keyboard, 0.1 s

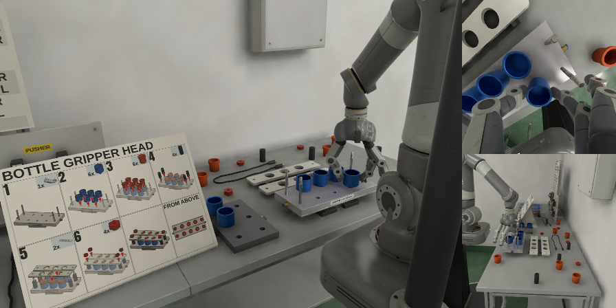R 345 435 937, 2 100 -1, 98 -2 -19, 38, tips 0 -32 175, 30 95 177, 0 30 178, -30 94 177. Base. Camera 524, -1 36 93, 100 4 0

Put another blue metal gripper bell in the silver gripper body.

> d1 f1 x14
